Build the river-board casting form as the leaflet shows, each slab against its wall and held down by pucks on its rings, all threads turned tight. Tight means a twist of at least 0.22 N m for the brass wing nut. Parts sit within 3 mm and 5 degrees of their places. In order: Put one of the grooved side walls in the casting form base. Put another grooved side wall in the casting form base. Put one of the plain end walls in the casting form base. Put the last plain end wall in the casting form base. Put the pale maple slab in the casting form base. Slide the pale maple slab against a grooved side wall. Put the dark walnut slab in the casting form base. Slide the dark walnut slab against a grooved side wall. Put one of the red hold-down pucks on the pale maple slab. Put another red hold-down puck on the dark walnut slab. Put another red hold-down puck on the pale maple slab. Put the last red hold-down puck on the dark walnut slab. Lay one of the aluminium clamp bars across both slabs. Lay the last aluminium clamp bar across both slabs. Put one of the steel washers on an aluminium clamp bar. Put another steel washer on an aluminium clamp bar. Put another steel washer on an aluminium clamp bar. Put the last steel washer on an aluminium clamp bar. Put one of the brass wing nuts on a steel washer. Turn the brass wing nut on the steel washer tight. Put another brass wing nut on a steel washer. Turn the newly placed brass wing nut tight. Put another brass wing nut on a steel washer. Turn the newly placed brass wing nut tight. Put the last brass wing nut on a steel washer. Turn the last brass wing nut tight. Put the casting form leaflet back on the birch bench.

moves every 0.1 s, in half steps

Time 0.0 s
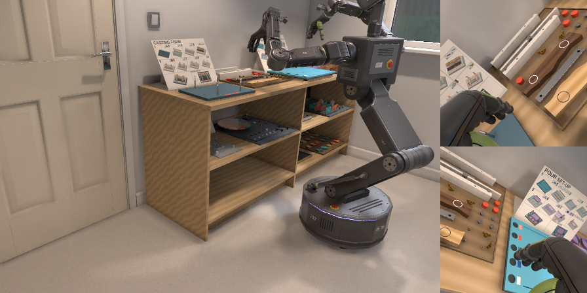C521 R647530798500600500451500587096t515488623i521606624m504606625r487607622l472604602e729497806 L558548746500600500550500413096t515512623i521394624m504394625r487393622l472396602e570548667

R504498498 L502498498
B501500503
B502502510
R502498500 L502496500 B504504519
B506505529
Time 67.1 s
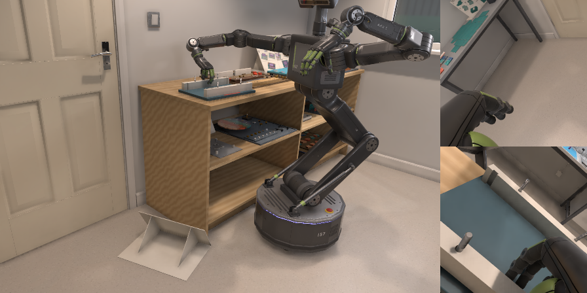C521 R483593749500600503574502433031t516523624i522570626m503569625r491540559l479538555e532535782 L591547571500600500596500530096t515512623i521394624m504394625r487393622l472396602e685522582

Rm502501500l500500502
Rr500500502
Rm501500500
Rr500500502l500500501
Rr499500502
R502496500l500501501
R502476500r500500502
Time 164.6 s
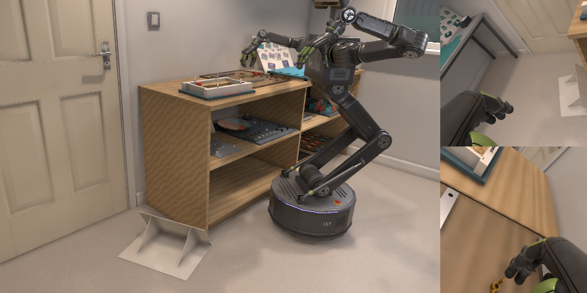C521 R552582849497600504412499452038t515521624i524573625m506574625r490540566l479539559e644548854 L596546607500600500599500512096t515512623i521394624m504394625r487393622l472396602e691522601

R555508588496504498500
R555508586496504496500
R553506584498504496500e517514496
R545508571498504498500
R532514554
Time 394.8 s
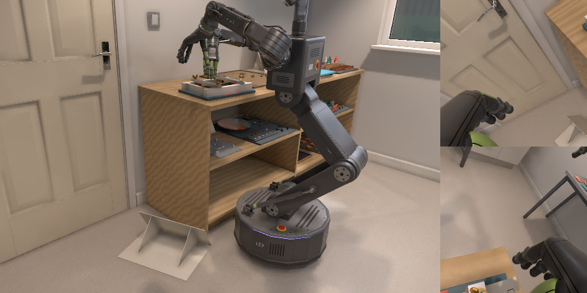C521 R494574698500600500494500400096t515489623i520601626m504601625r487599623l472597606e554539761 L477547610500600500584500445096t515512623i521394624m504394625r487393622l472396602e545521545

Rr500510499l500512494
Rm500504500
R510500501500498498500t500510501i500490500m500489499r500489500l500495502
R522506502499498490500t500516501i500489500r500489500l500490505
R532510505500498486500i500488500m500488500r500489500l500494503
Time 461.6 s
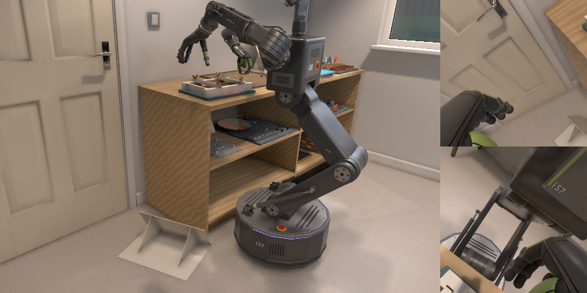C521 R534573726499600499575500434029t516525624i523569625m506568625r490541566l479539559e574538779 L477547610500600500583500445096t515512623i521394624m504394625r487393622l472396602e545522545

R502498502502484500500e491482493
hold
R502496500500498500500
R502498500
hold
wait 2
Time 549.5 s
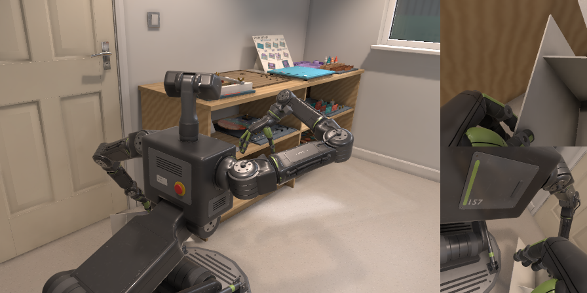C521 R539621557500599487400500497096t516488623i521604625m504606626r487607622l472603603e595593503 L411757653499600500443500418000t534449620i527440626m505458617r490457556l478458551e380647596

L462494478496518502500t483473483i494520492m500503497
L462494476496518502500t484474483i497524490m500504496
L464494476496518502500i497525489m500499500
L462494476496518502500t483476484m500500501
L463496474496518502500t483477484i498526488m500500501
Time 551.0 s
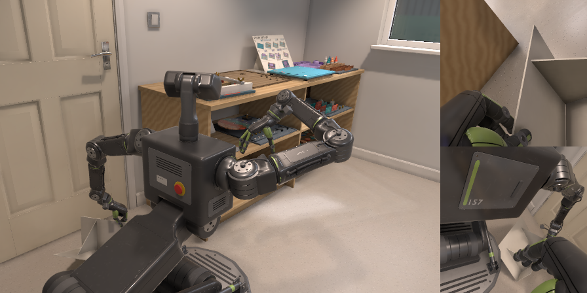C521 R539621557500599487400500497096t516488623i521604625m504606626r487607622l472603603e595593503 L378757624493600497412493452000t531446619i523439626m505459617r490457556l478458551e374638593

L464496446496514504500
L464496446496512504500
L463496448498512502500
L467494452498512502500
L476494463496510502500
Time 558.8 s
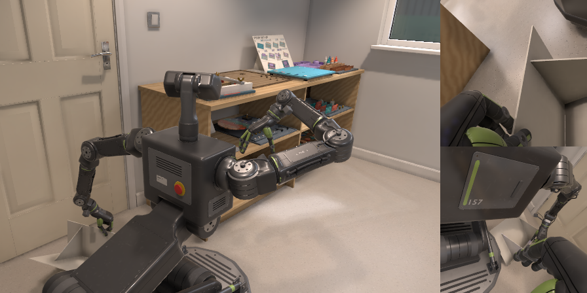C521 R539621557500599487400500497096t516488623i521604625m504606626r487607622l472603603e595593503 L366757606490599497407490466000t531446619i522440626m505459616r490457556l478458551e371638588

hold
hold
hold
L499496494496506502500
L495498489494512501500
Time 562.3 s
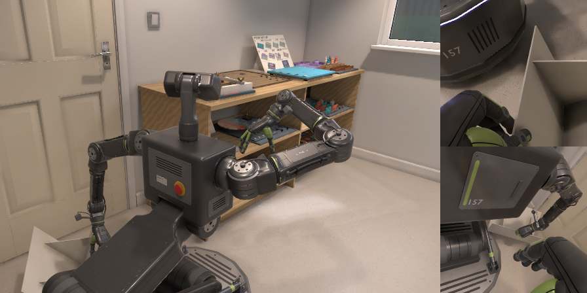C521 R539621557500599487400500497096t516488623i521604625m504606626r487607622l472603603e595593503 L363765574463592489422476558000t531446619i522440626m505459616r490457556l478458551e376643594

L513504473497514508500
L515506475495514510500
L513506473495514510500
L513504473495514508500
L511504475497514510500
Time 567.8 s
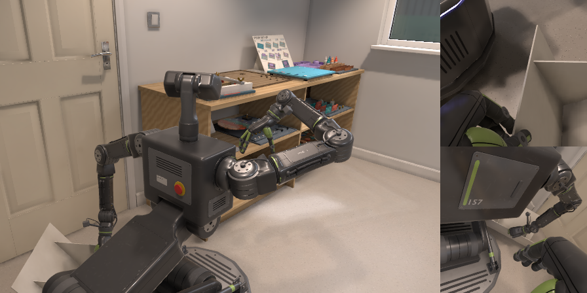C521 R539621557500599487400500497096t516488623i521604625m504606626r487607622l472603603e595593503 L368769563452588494439471574000t531447619i522440626m505459616r490457556l478458551e381647597

hold
hold
hold
hold
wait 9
L508502499499500508500
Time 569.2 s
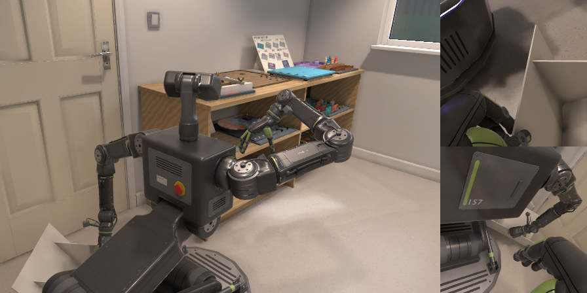C521 R539621557500599487400500497096t516488623i521604625m504606626r487607622l472603603e595593503 L368769563452588494439471574000t531447619i522440626m505459616r490457556l478458551e381647597

L514508502498500514500
L520512504498500516500
L520514504496500516500
L520514502496500516500
L520512502498500516500
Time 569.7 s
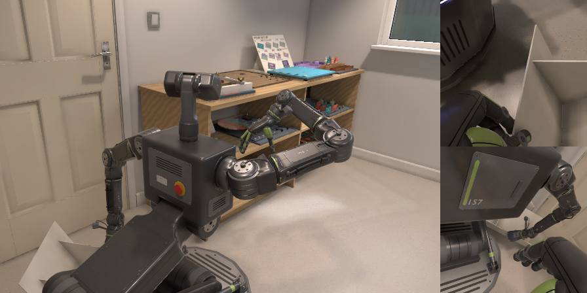C521 R539621557500599487400500497096t516488623i521604625m504606626r487607622l472603603e595593503 L372772563442581492442466574000t531447619i522440626m505459617r490457556l478458551e388653601

L520514504498500516500
L518514504498500516500
L518514502498502516500
L518516502498502514500
L518516502498500514500t485473481
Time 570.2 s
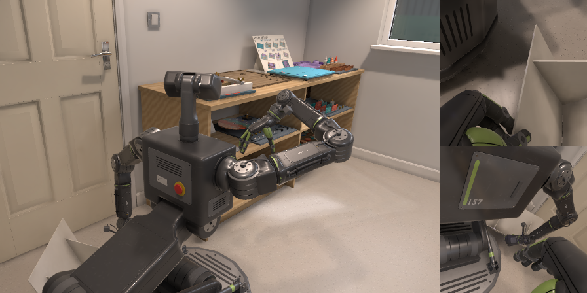C521 R539621557500599487400500497096t516488623i521604625m504606626r487607622l472603603e595593503 L377777564433574492447460575000t530447619i522440626m505459616r490457556l478458551e396661602

L518516502498500516500
L520516502498500516500
L518518502498500514500
L518520502499500512500
L520522500499500512500
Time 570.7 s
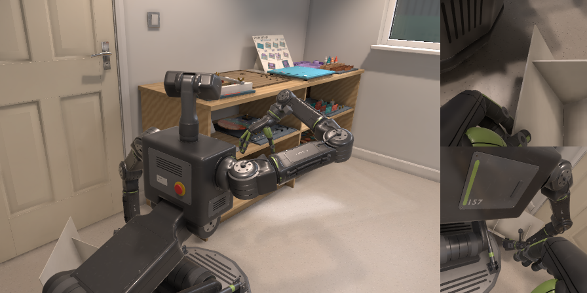C521 R539621557500599487400500497096t516488623i521604625m504606626r487607622l472603603e595593503 L381781565425566491452456576000t530447619i522440626m505459617r490457556l478458551e405669600

L520526500499500510500
L520528502501500508500m500502498
L520526502501500508500
L518526502499500506500
L514526502500500504500
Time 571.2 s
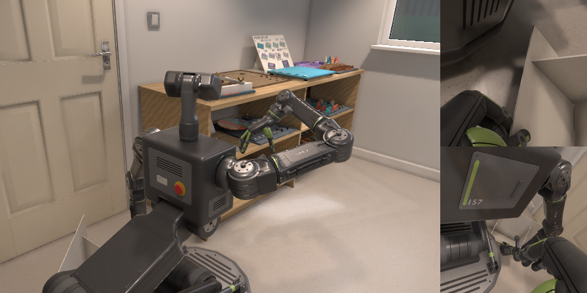C521 R539621557500599487400500497096t516488623i521604625m504606626r487607622l472603603e595593503 L386790565420560490455453576000t530446619i522440626m505458616r490457556l478458551e413678594

L510524501
L510522501500500502500
L508522501500502502500
L508522501502502502500
L506518499
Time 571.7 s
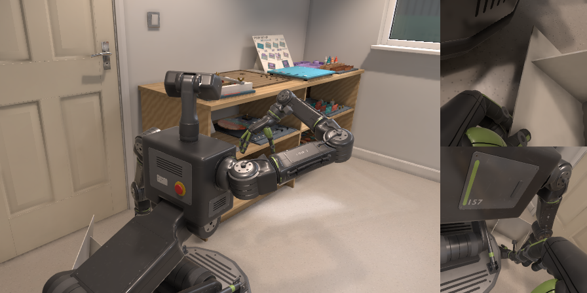C521 R540621557500599487400500497096t516488623i521604625m504606626r487607622l472603603e595593503 L389796566418556490457451576000t531446619i522440626m505458616r490457556l478458551e421685585

L502512498
L500506498498500496500
hold
hold
Li498525489
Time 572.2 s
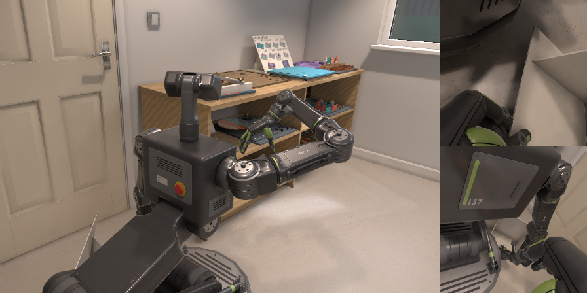C521 R540621557500599487400500497096t516488623i521604625m504606626r487607622l472603603e595593503 L389797566417555490458450576000t531446619i522441626m505458616r490457556l478458551e423688581

hold
hold
L500500500501500494500t485474482i500523490m500504497
hold
hold
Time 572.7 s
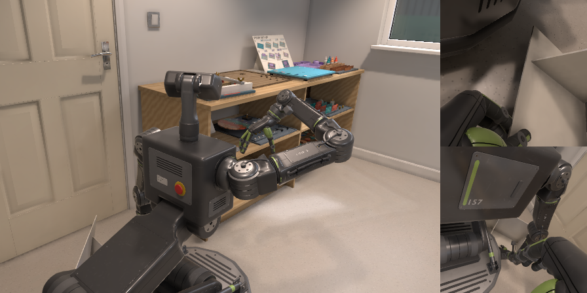C521 R540621557500599487400500497096t516488623i521604625m504606626r487607622l472603603e595593503 L389797566417555490458450576000t531446619i521441625m505458617r490457556l478458551e423687582

L500502500
hold
hold
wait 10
L500502500499500494500t489476485i498521492
Lt495491495i500509497m500501499
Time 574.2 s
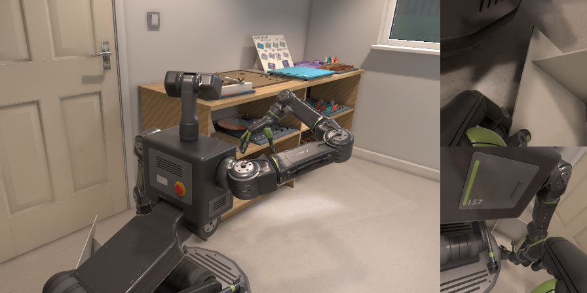C521 R540621557500599487400500497096t516488623i521604625m504606626r487607622l472603603e595593503 L389797566417555490458451576000t530446619i519442625m505458617r490457556l478458551e423687581

Lt500501500i501499500m500499500
Lt500503500i501496500m500498500
Lt499505501i501495500m500495501
Lt492523504i501486500m500482505r500502504l501502502
Lt487541505i503473499m500472507r500501504l501503503
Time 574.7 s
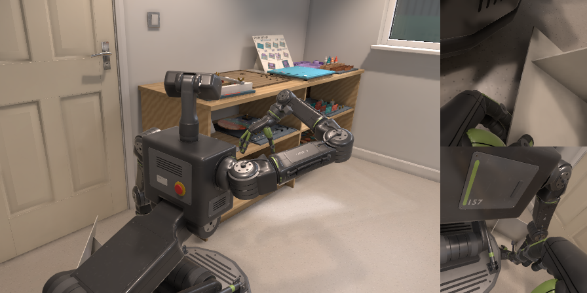C521 R539621557500599487400500497096t516488623i521604625m504606626r487607622l472603603e595593503 L389798566418557490457451576005t528459621i521431626m505447620r490458558l479459552e422687581

Lt485543503i503469498m501470507r500502507l500502505
Lt490526502i503472497m501475504
Lt495509500i503483496m501485501r500500504l500500502
Li503492498m501492500r500500502l501500502
Lt499499500i502499500r500500502
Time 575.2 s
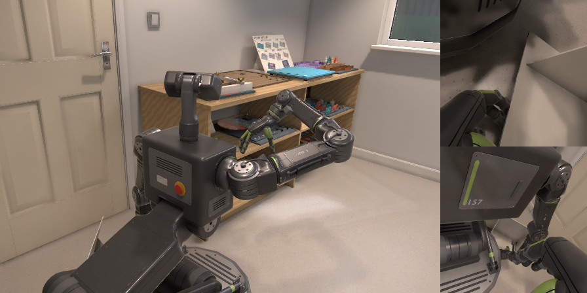C521 R539621557500599487400500497096t516488623i521604625m504606626r487607622l472603603e595593503 L389798566419557490456451576070t516491624i525398622m506416625r490459564l479461557e422687581

Li501504501
Li500507502r500500502l500500502
Li500509502m500499500r500501501
L500498500i499509502
Li499509502
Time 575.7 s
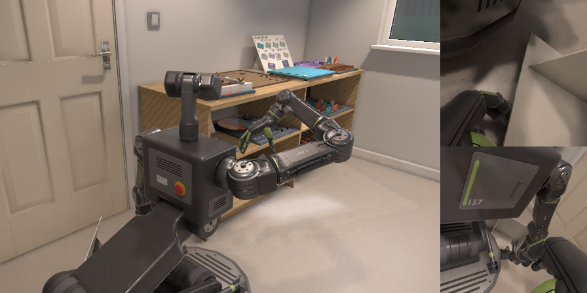C521 R539621557500599487400500497096t516488623i521604625m504606626r487607622l472603603e595593503 L389798566419557490456452576066t515491624i525407624m507415625r490460566l479461559e422687581

Li499507502
Li500506501
Li500505501
L502498500
hold
hold
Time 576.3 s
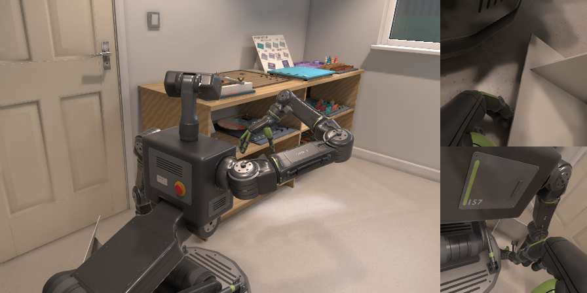C521 R539621557500599487400500497096t516488623i521604625m504606626r487607622l472603603e595593503 L390798566419557490456451576062t515491624i524413626m507415625r490460566l479461559e422687581

Li500500499
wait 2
L510498501i500499500
L520496502
L524496503i500499500
L522496504
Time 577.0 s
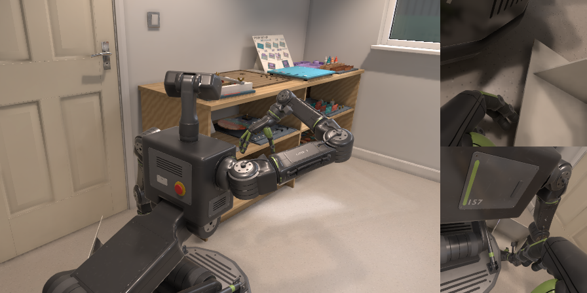C521 R540621557500599487400500497096t516488623i521604625m504606626r487607622l472603603e595593503 L394797566419557490456451576063t515491624i524412625m507415625r490460566l479461559e423687583

L524496503
L524496503i500502500
L524496503i500503500
L524498503
L520498502
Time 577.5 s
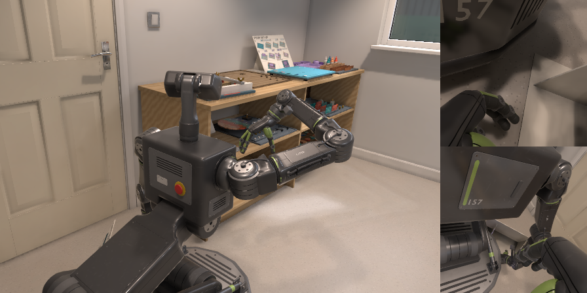C521 R540621557500599487400500497096t516488623i521604625m504606626r487607622l472603603e595593503 L400797567419557490456452576062t515491624i524415625m507415625r490460566l479461559e426686585

L516496502
hold
hold
L500500500
hold
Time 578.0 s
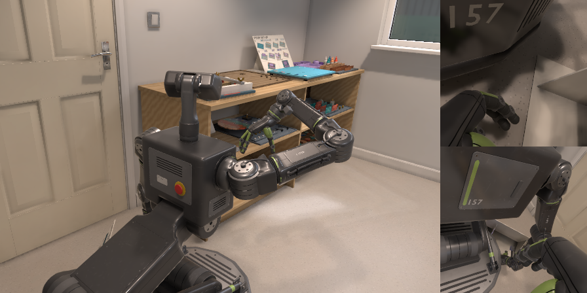C521 R540621557500599487400500497096t516488623i521604625m504606626r487607622l472603603e595593503 L402797567419557490456452576062t515491624i524415625m507415625r490460566l479461559e426686586

hold
hold
hold
hold
hold
hold
hold
hold
hold
hold
hold
L500498500
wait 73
Le490500497
Le485500490
Le483502488
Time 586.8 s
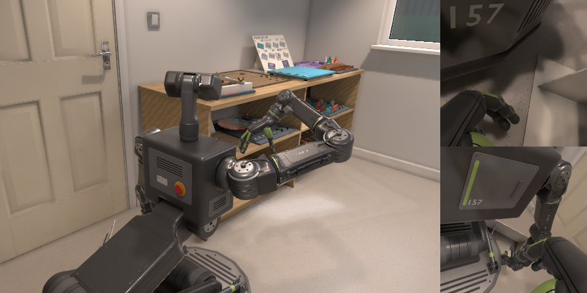C521 R540621557500599487400500497096t516488623i521604625m504606626r487607622l472603603e595593503 L402797567419557490456452576062t515491624i524415625m507415625r490460566l479461559e425686585

Le485502486
Le485502486
Le488502485
L498498498e488504483
Le490504483
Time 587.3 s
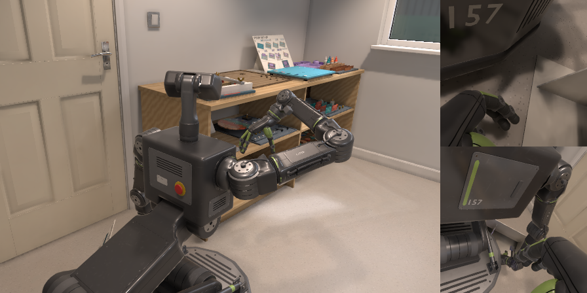C521 R540621557500599487400500497096t516488623i521604625m504606626r487607622l472603603e595593503 L401797567419557490456452576062t515491624i524415625m507415625r490460566l479461559e421687581

Le492504483
Le492504481
Le492504481
Le494504481
L500498498e496506479
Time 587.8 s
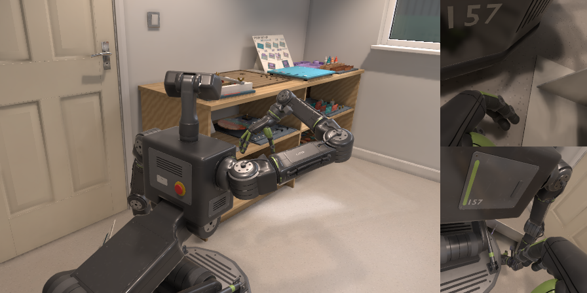C521 R540621557500599487400500497096t516488623i521604625m504606626r487607622l472603603e595593503 L402797567419558490456452576062t515491624i524415625m507415625r490460566l479461559e419688576

Le498506480
Le500506480
Le500506480
Le502506478
Lt500499500i500502500m500501500e504506478
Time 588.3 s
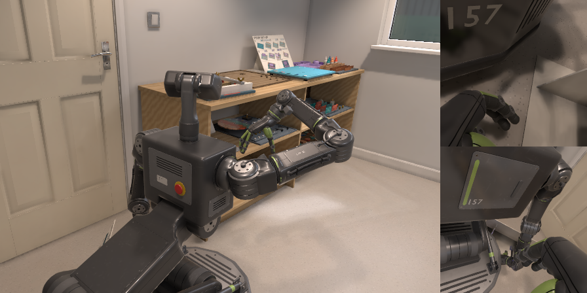C521 R540621557500599487400500497096t516488623i521604625m504606626r487607622l472603603e595593503 L402797567419558490456452576062t515491624i524415625m507415625r490460566l479461559e419690571

L502486500502496498500t500495500i500506500m500505500
L506468505507492495500
L506448505511488493500m500505500
L511434505513484489500t500492500i500504500m500503500
L513424505515482488500t499500500i500501500m499500500
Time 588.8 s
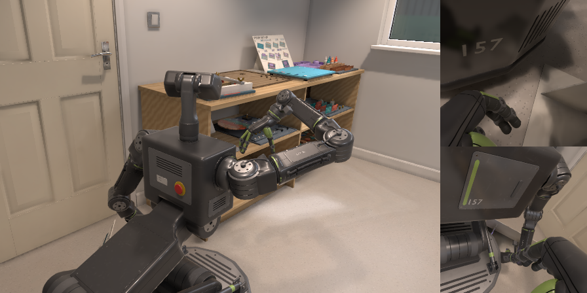C521 R539621557500599487400500497096t516488623i521604625m504606626r487607622l472603603e595593503 L404785568425565488445449566048t515484624i524422625m507421625r490460566l479461559e400683565

L515416506518478486500t500492499i500504500m500504499r500499499l500500499
L513410505518476486500t500502500i500499500m500500501r500499500l500500501
L511408505518476486500t500502500
L508408503518476486500r500500501
L502410500518476484500m500499500e432416475
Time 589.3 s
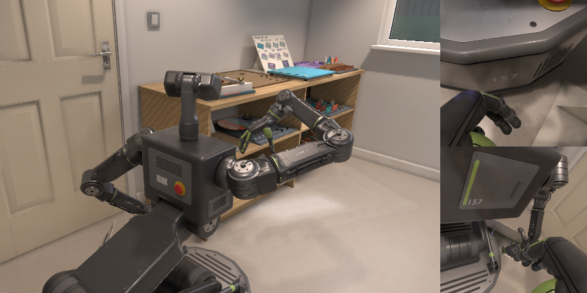C521 R539621557500599487400500497096t516488623i521604625m504606626r487607622l472603603e595593503 L408760569438577485426449543049t515485624i524421625m506421626r490459566l478461560e376664561

L498410498518476484500i500499500e440416463
L496412496518476486500e449416448
L496414496518478486500e463424434
L496428496515480488500e492464385
L494442495511484491500e529510346
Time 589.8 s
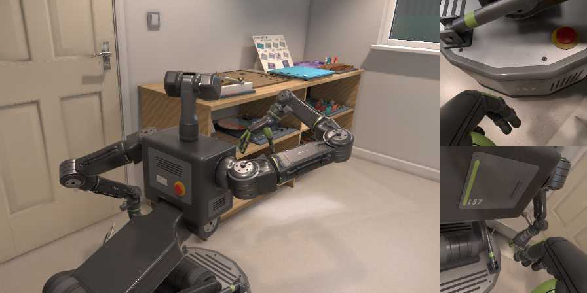C521 R539621556500599487400500497096t516488623i521604625m504606626r487607622l472603603e595593504 L408739568453587488413456519050t515486624i524421625m506420626r490459566l478461560e365645542

L493446493511486491500e553524349
L485440492511484491500e570522357
L473432491513480489500e585518366
L459430489513480487500e585510388
L447434488513482489500e571502417
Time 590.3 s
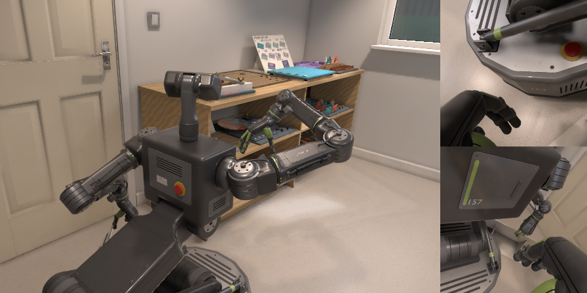C521 R539621556500599487400500497096t516488623i521604625m504606626r487607622l472603603e595593504 L401723567463593492407463502050t515486624i524421625m506420626r490459566l478461560e383649505

L447444490511486489500e552498443
L453452491509488491500e538500466
L464464494507490493500e524500479
L478478496505492494500e513498487
L490488497e507500493
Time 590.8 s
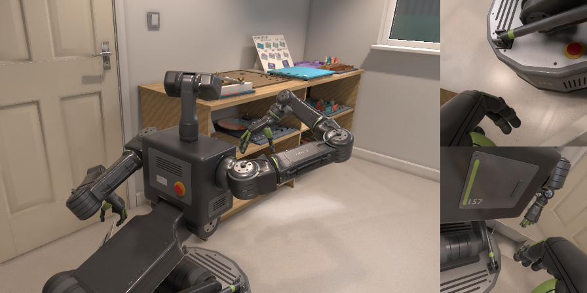C521 R539621556500599487400500497096t516488623i521604625m504606626r487607622l472603603e595593504 L390711565471596497405471489050t515486624i524421625m506420626r490459566l478461560e393648496

L496496500500498500500
hold
hold
hold
hold
hold
L502500500
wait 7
L502500502
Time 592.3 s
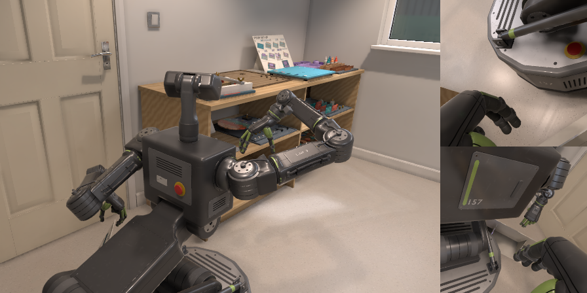C521 R539621556500599487400500497096t516488623i521604625m504606626r487607622l472603603e595593504 L390712565471596497405471488050t515486624i524421625m506420626r490459566l478461560e393648496

L506500505502502496500
L511502511507504495500
L516504516513506491500e504500498
L522504522517510488500e502498498
L525504527520512486500e502502498
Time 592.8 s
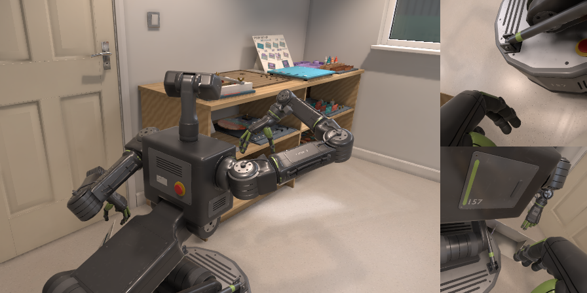C521 R539621556500599487400500497096t516488623i521604625m504606626r487607622l472603603e595593504 L394713570479597509402480491050t515486624i524421625m506420626r490459566l478461560e393649496

L531504534524512484500e504506498
L534502540530510483500e506506499
L535500546534510484500e508506497
L535496550540510484500e508506499
L534492554544508483500e510508497
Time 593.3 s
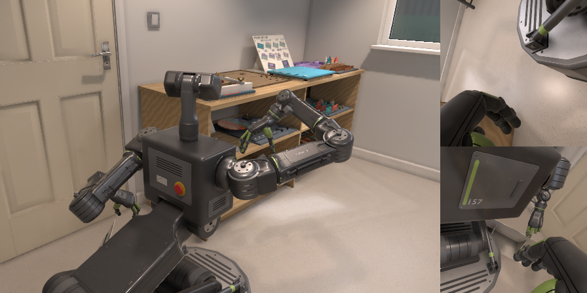C521 R539621556500599487400500497096t516488623i521604625m504606626r487607622l472603603e595593504 L404712583496591540400497497050t515486624i524421625m506420626r490459566l478461560e395650496

L532488558546504483500e510510499
L528486561548500487500e510510499
L517482564551494491500e510510499
L507480563551488493500e512510499
L495482560548484499500e512512499
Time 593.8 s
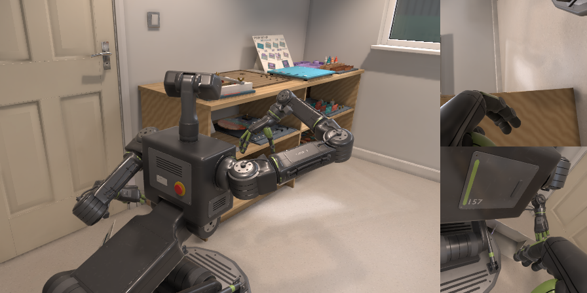C521 R539621556500599487400500497096t516488623i521604625m504606626r487607622l472603603e595593504 L409707602500564577401508493050t515486624i524421625m506420626r490459566l478461560e397653496

L484486557546478505500e514514500
L476492550542472507500e514512498
L474500539535468510500e512510497
L473512527525468513500e510510499
L474526515514466516500e510508499
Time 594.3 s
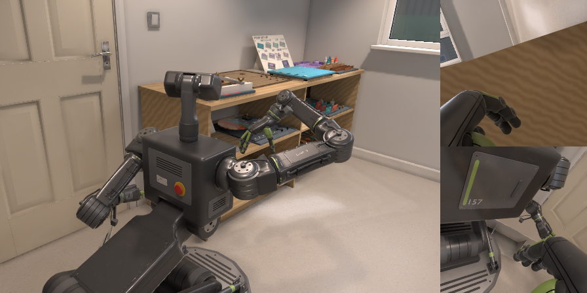C521 R540621556500599487400500497096t516488623i521604625m504606626r487607622l472603603e595593504 L400706613472537589405505468050t515486624i524421625m506420626r490459566l478461560e400656496

L477542504502466516500e510508499
L481558490492468519500e508508501
L484570476480472520500e506506501
L486572464470476519500e504502498
L476550463468476515500e500496496
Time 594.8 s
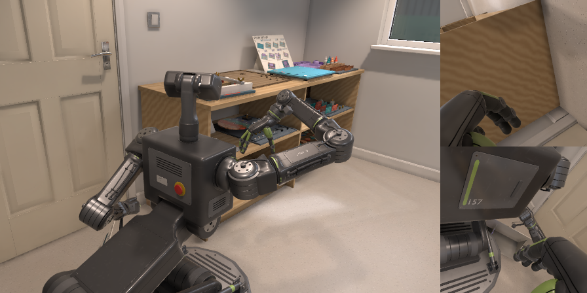C521 R540621556500599487400500497096t516488623i521604625m504606626r487607622l472603603e595593504 L394724607443542571419483444050t515486624i524421625m506420626r490459566l478461560e402658496

L463518470473476507500e497488494
L459496473476480501500e493482493
L465488474476484497500e493482491
L479488474477488493500e493482491
L493490473477494489500e495482493
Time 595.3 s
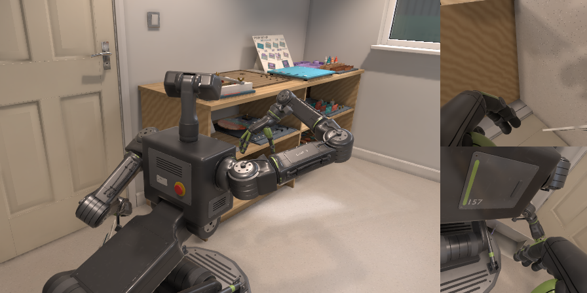C521 R540621556500599487400500497096t516488623i521604625m504606626r487607622l472603603e595593504 L385724598435557550427470439050t515486624i524421625m506420626r490459566l478461560e400654494

L505490474475500487500e495484493
L515488473473504485500e495486493
L514492467471506485500e492486497
L502498460466506484500e490490501
L493502457461506486500e485494506
